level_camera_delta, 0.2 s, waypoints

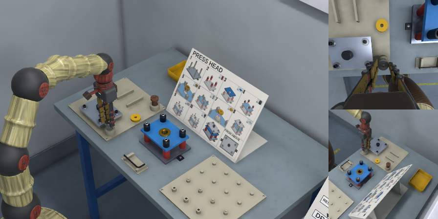R -244 1395 1563, 0 100 -1, 64 -1 -77, 34. Base. Camera 1470, -1 65 76, 100 1 0

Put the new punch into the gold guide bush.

R502450500500499500491 B500499500
